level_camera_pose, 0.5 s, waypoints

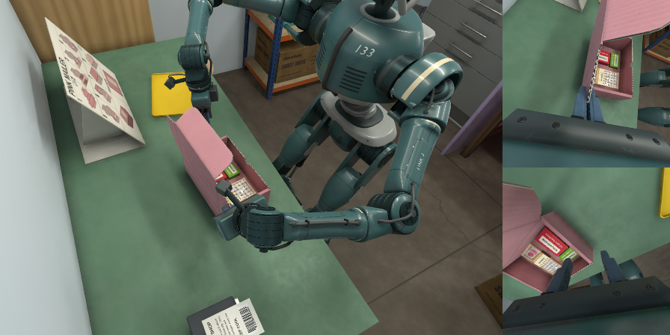R -82 683 704, 16 98 -8, -6 10 99, 53. L -7 657 383, -32 74 59, 84 -7 54, 3. Base. Camera 823, 6 79 61, 100 -7 0
R479671426516598492494510599053 L498664346468574559584493554003 B500500500

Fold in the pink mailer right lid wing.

R469664430526595484526509596043 L498664346468574559583493555004
